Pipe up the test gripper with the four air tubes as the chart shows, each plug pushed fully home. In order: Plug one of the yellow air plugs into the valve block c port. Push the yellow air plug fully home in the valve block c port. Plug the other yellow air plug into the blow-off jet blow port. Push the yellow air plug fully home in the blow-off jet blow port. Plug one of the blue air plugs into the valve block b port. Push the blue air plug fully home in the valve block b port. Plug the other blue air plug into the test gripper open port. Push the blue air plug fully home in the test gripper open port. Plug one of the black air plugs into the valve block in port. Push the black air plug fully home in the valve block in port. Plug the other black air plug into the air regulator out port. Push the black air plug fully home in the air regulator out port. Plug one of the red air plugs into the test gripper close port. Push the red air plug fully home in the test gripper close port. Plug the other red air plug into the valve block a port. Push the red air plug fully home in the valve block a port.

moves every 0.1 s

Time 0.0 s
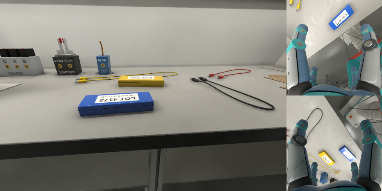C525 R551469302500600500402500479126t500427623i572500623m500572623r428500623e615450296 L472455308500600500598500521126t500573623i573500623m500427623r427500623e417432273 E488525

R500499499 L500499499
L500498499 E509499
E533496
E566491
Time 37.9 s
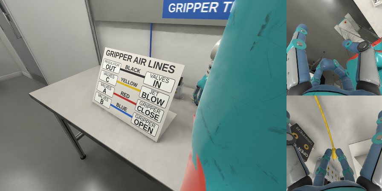C536 R563578349494600508403492523094t500405608i595500609m500513627r484500629e588456347 L423451265500600500554500584050t500532623i573500623m500468623r517500579e411430201 E443535

R498493507500515500500
R497493507499516500500
R497494507499516499500
R497495507499516499500
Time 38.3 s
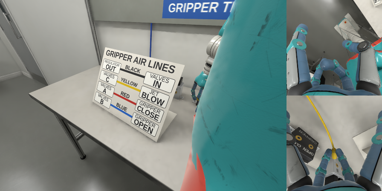C536 R562576353497600508411493546094t500405608i595500609m500513627r484500629e588455346 L423451265500600500554500584050t500532623i573500623m500468623r517500579e411430201 E443535

R497496507499515500500
R497496508500515500500
R496497508500516499500
R496497508499516499500
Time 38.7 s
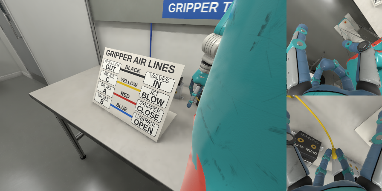C536 R560575356499600508425495565094t500405608i595500609m500513627r484500629e588455347 L423451265500600500554500584050t500532623i573500623m500468623r517500579e411430201 E443535

R495497509499515500500
R493498511500515500500
R490498513501516500500
R488498515500516500500
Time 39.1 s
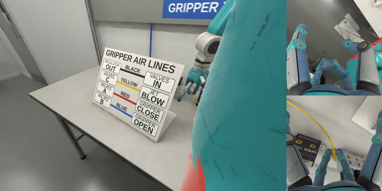C536 R557575361501600508442495581094t500405608i595500609m500513627r484500629e586456348 L423451265500600500554500584050t500532623i573500623m500468623r517500579e411430201 E443535

R487498517500515500500
R485498518500515500500
R484498517500516500500
R482498516500515500500
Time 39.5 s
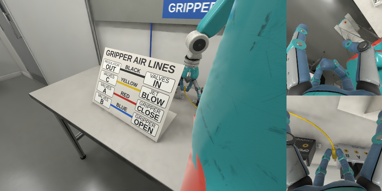C536 R550575369503600507463495593094t500405608i595500609m500513627r484500629e583459350 L423451265500600500554500584050t500532623i573500623m500468623r517500579e411430201 E443535

R480498516501512500500
R478498516501509500500e485507508
R476499517500505500500
R473499518500503500500
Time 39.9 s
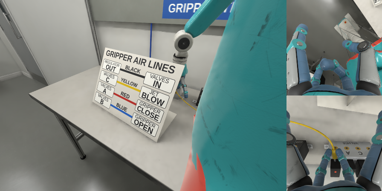C536 R540575377504600506474495596094t500405608i595500609m500513627r484500629e577463354 L423451265500600500555500584050t500532623i573500623m500468623r517500579e411430201 E443535

R471500518500503500500
R470499517500503500500
R474499515501503500500
R478500513501503500500
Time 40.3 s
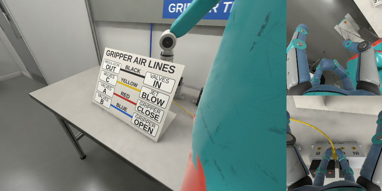C536 R528576384504600507479495598094t500405608i595500609m500513627r484500629e569468357 L423451265500600500554500584050t500532623i573500623m500468623r517500579e411430201 E443535

R484503509
R489507506500501501500
R493517503
R495525501
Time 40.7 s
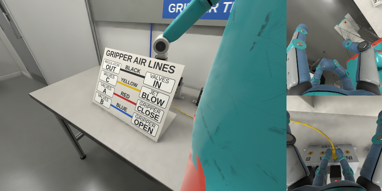C536 R523582386504600506480495598094t500405608i595500609m500513627r484500629e564473358 L423451265500600500554500584050t500532623i573500623m500468623r517500579e411430201 E443535

R498525499
R499518499
R501509499
R501501499
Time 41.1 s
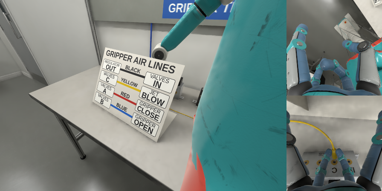C536 R522589386504600506480495598094t500405608i595500609m500513627r484500629e560480358 L423451265500600500554500584050t500532623i573500623m500468623r517500579e411430201 E443535

hold
hold
R501498501499502500500
R502498501499503500500
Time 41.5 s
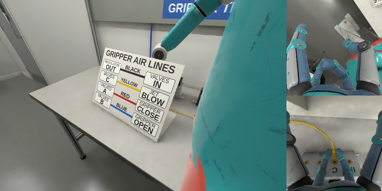C536 R522589386504600506482495598094t500405608i595500609m500513627r484500629e560480358 L423451265500600500554500584050t500532623i573500623m500468623r517500579e411430201 E443535

R502498502
R502498502
R502499501
R502499501
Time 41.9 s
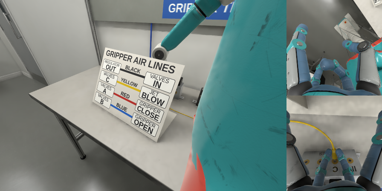C536 R523589387504600505483495598094t500405608i595500609m500513627r484500629e560480358 L423451265500600500554500584050t500532623i573500623m500468623r517500579e411430201 E443535

hold
R502498502
R502498502
R502498502
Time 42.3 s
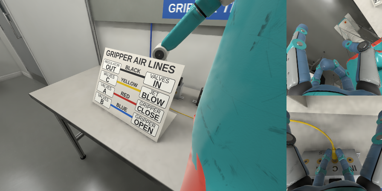C536 R523589388504600505482496598094t500405608i595500609m500513626r484500629e560480358 L423451265500600500554500584050t500532623i573500623m500468623r517500579e411430201 E443535

R502498502
hold
hold
R502498502
R503498503
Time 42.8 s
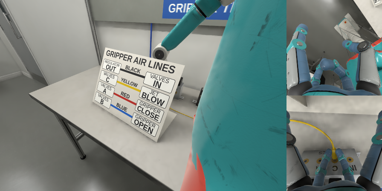C536 R523589388504600505482496598094t500405608i595500609m500513626r484500629e561481358 L423451265500600500554500584050t500532623i573500623m500468623r517500579e411430201 E443535

R503498503
R503498503e498498501
R503498504
R504498504r508500498
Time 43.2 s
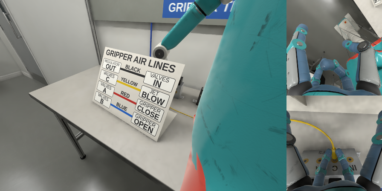C536 R524588388504600505482496598093t500405609i595500609m500513626r484500629e560479359 L423451265500600500554500584050t500532623i573500623m500468623r517500579e412430201 E443535

hold
Rt500498499
R503498503t500498499
Rt500498499
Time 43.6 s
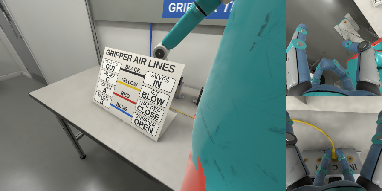C536 R524588389504600505482496598095t500404608i595500609m500513626r484500629e560479359 L423451265500600500555500584050t500532623i573500623m500468623r517500579e411430201 E443535

hold
R503498503
R503497504
R503496505
R504496505
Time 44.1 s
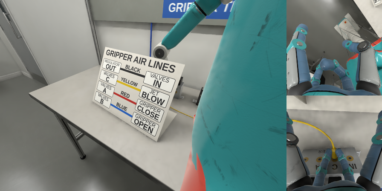C536 R524588389504600505482496598096t500403608i595500609m500513626r485500629e560479359 L423451265500600500555500584050t500532623i573500623m500468623r517500579e412430201 E443535

R504497505
R504498505
R505498506
R505498507
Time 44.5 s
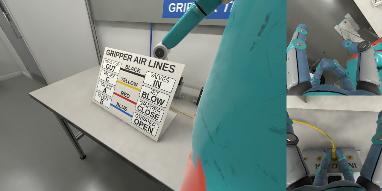C535 R524588390504600505482496598096t500403608i595500609m500512626r485500629e560479359 L423451265500600500554500584050t500532623i573500623m500468623r517500579e412430201 E443535

hold
hold
R503499503
R503500502
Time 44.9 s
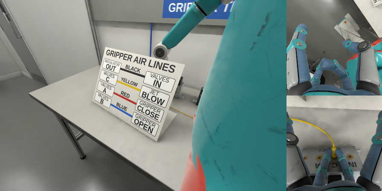C535 R525588390504600505482496598096t500403608i595500609m500512626r485500629e560479359 L423451265500600500554500584050t500532623i573500623m500468623r517500579e412430201 E443535

R502500502
R501500501
hold
hold
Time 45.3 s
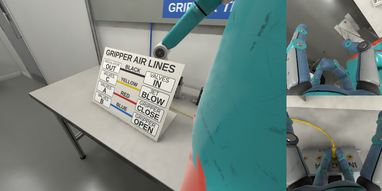C536 R524588390504600505483496598096t500403608i595500609m500512626r485500629e560479359 L423451265500600500554500584050t500532623i573500623m500468623r517500579e411430201 E443535

R501500500502500499500
R500499499504500498500
R500499499505500497500
R500499498505500497500
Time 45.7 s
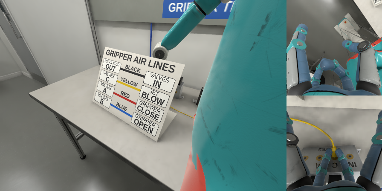C536 R524588390507599511483491598096t500403608i595500609m500513626r485500629e559479359 L423451265500600500554500584050t500532623i573500623m500468623r517500579e411430201 E443535

hold
hold
R500499499501500500500t500499499
hold
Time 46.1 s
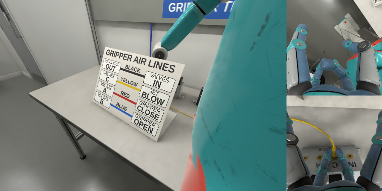C536 R524588389508599513482488598097t500403607i595500609m500513626r485500629e559479359 L423451265500600500554500584050t500532623i573500623m500468623r517500579e411430201 E443535

R500499499500500500500
Rm500503500r495500500
Rm500504500r494500500
Rm500505500r494500500
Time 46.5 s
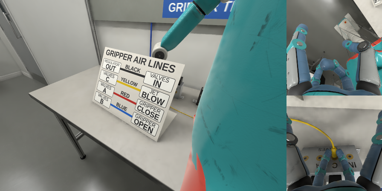C536 R524588389508599513482489598099t500402607i595500609m500515626r481500629e559479359 L423451265500600500554500584050t500532623i573500623m500468623r517500579e411430201 E443535

Rm500505500r494500500
R501498500m500501500r494500500
Rm500500499r494500500
Rm500500498r495500499
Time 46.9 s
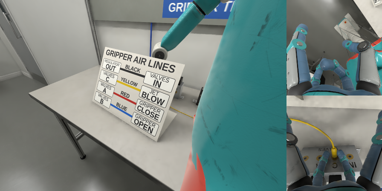C536 R524588389508599513482489598101t500402607i595500609m500517626r475500629e559479359 L423451265500600500554500584050t500532623i573500623m500468623r517500579e411430201 E443535

Rt500501500m500502499r498500499
Rm500501499r501500499
Rt500502501m500501499r503500498
Rt500502502r503500498
Rm500500499r503500498
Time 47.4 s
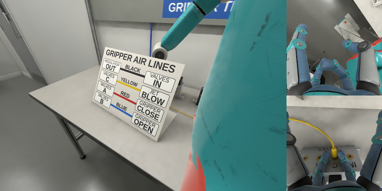C536 R524588389508599513482489598100t500404608i595500609m500518624r476500627e559479359 L423451265500600500554500584050t500532623i573500623m500468623r517500579e411430201 E443535

Rt500501501r504500498
Rt500500499r504500498
R499499496498500501500t500499499r504500498
R498501494497500502500r502500498
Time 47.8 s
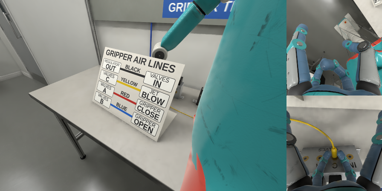C536 R524588389508599512483490598100t500405608i595500609m500518623r480500624e559479359 L423451265500600500554500584050t500532623i573500623m500468623r517500579e411430201 E443535

R498502495497500502500t500501501
R499502496t500501501
R500501498499500501500t500499500
Rt500498499
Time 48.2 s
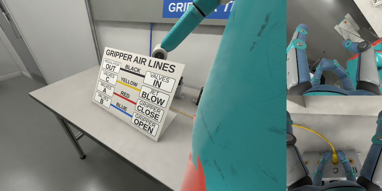C536 R523590387506599509483492598100t500404609i595500609m500518623r482500623e559480359 L423451265500600500554500584050t500532623i573500623m500468623r517500579e411430201 E443535

hold
hold
Rm500494500r506500500
Rt500500499
Rm500494500r506500500
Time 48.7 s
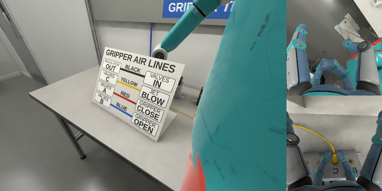C536 R523590387506599509483492598098t500403608i595500609m500515624r485500623e559480359 L423451265500600500554500584050t500532623i573500623m500468623r517500579e411430201 E443535

Rt500501500m500494500r506500500
Rt500502501m500494500r506500500
Rm500494500r506500500
Rm500494500r507500499
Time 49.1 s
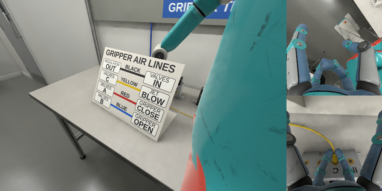C536 R523590387506599509483492598092t500405609i595500609m500511625r489500625e559480359 L423451265500600500554500584050t500532623i573500623m500468623r517500579e411430201 E443535

Rm500492498r508500498
Rt500498499m500489495r510500496
Rt500498499m500489494r512500494
Rt500498499m500490495r513500493
Rt500497497m500492495
Rt500497498m500493496r513500493
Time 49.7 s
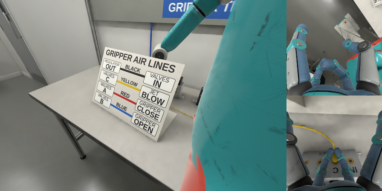C536 R523590387506599509483492598092t500403607i595500609m500509625r491500625e559480359 L423451265500600500554500584050t500532623i573500623m500468623r517500579e411430201 E443535

R501499500m500494496
R501499501
R502498502
R503498503m500494496
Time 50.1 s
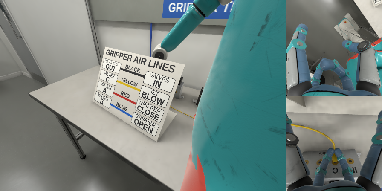C536 R523590388505600508483493598093t500401606i595500609m500508624r492500624e559480359 L423451265500600500554500584050t500532623i573500623m500468623r517500579e411430201 E443535

R504498504
R504498505m500493496r513500493
R505497505m500492495
R506497506
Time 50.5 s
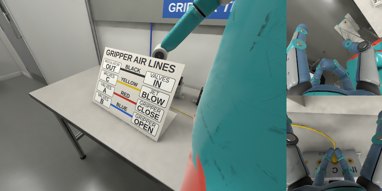C535 R523590388505600508483493598093t500402606i595500609m500508624r492500624e559480359 L423451265500600500554500584050t500532623i573500623m500468623r517500579e412430201 E443535

R506498507
R506498508
hold
Rm500498499r501500499
Rm500497499r502500498
Rm500496498r503500498
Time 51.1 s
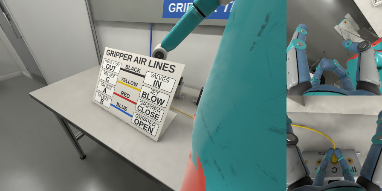C535 R523590388505600508482493598093t500402606i595500609m500508624r492500623e559480359 L423451265500600500554500584050t500532623i573500623m500468623r517500579e412430202 E443535

R507498507m500495498r505500498
R508499507m500494497r506500497
R509499508m500493497r507500497
R510498509
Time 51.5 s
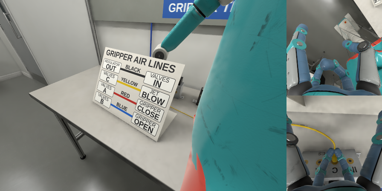C535 R524590388505600508482493598092t500402606i595500609m500508624r492500624e560480359 L423451265500600500554500584050t500532623i573500623m500468623r517500579e412430202 E443535

R510498510
R510499510
R510499509
R510499508
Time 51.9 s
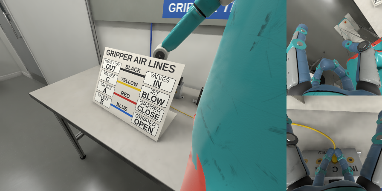C535 R524590389504600508482493598092t500402606i595500609m500508624r492500624e560480359 L423451265500600500554500584050t500532623i573500623m500468623r517500579e412430202 E443535

R511498509
hold
Rm500498499r502500499
Rm500497498r503500498
Rm500496498r504500498
Rm500495497r506500497
R511499509r507500497
Rm500493496r508500496
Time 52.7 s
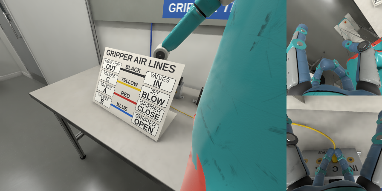C535 R524590389504600507482493598092t500402606i595500609m500508623r492500623e560480359 L423451265500600500554500584050t500532623i573500623m500468623r517500579e412430202 E443535

R512499510
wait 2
R510499508
R508499506
R505500503
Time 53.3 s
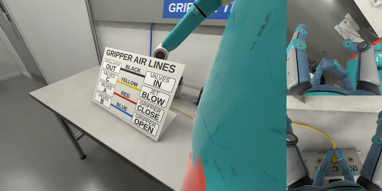C535 R524590389504600508482493598092t500402606i595500609m500508623r492500623e560480359 L423451265500600500554500584050t500532623i573500623m500468623r517500579e412430202 E443535

R503500501
R501500499
R499499498m500498499r503500499
R498499497m500496499r504500499
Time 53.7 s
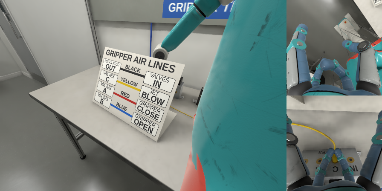C536 R524590389506599509483492598093t500402606i595500609m500508624r491500624e560480359 L423451265500600500554500584050t500532623i573500623m500468623r517500579e411430201 E443535

R498499496m500495498r506500498
Rm500492497
Rm500490496r504500498
Rm500489495r503500498
Rm500488493
Rm500505500r494500500
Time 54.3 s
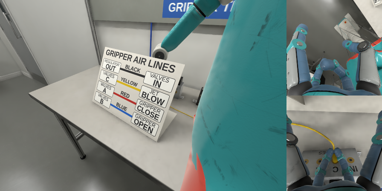C536 R524590388506599509483492598092t500401606i595500609m500508624r490500625e559480359 L423451265500600500554500584050t500532623i573500623m500468623r517500579e411430201 E443535

Rm500506500r494500500
Rm500506500r494500500
Rm500506500r494500500
Rm500506500r494500500
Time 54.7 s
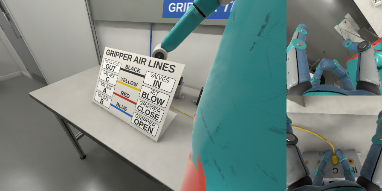C536 R523590388506599509483493598098t500401606i595500609m500514624r484500624e559480359 L423451265500600500554500584050t500532623i573500623m500468623r517500579e411430201 E443535

Rm500506499r494500499
Rm500506499r494500499
Rt500501500m500506499r494500499
Rt500501501m500507500r493500500
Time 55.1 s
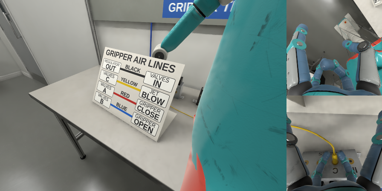C536 R523590388506599509483493598104t500402607i595500609m500520623r477500623e559480359 L423451265500600500554500584050t500532623i573500623m500468623r517500579e411430201 E443535

Rt500502501m500508500r495500500
Rt500503502
hold
hold
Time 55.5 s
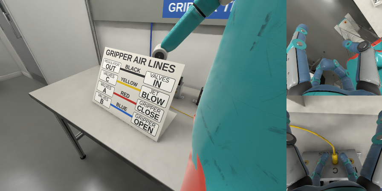C536 R523590388506599509483492598109t500405609i595500609m500527623r472500623e559480359 L423451265500600500554500584050t500532623i573500623m500468623r517500579e411430201 E443535

R500487499499499500500e500489501
R501475499499498500500
R502467499499497501500
R504467497498495501500
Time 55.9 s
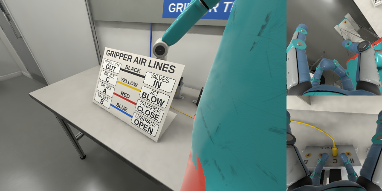C536 R524582387505600508480494598109t500405609i595500609m500528623r472500623e562474359 L423451265500600500554500584050t500532623i573500623m500468623r517500579e411430201 E443535

R507475496498495501500
R511487492498495501500
R520493487499495500500
R530496483500495500500
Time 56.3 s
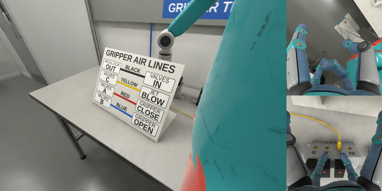C536 R528575384503600506472496596109t500405609i595500609m500528623r472500623e569467357 L423451265500600500554500584050t500532623i573500623m500468623r517500579e411430201 E443535

R537497479500495500500
R538497478500495500500
R532497479500494500500
R526497482500493500500
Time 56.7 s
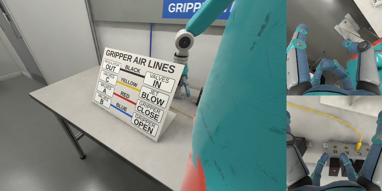C536 R543575375503600506465495593109t500405609i595500609m500528623r472500623e579461353 L423451265500600500554500584050t500532623i573500623m500468623r517500579e411430201 E443535

R519496486500489500500
R514496488500486500500
R511496489500484500500
R510496489500484500500
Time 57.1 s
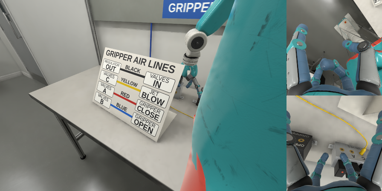C536 R550574370502600507447495585109t500405609i595500609m500528623r472500623e583458350 L423451265500600500554500584050t500532623i573500623m500468623r517500579e411430201 E443535

R510496489500484500500
R509496489500484500500
R508496491500484500500
R507496491500484500500
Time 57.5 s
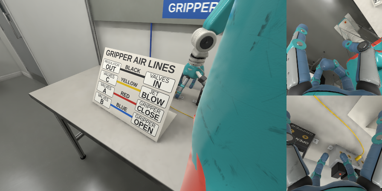C536 R554572365500600507428495569109t500405609i595500609m500528623r472500623e586455348 L423451265500600500554500584050t500532623i573500623m500468623r517500579e411430201 E443535

R506496491500484500500
R505496492500484500500
R504497492500484500500
R503497492500484500500
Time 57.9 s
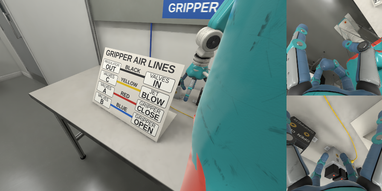C536 R556572362498600507414495550109t500405609i595500609m500528623r472500623e587453347 L423451265500600500554500584050t500532623i573500623m500468623r517500579e411430201 E443535

R501497493501484500500
R500498493501485500500
R500499493500484501500
R500499494500484501500
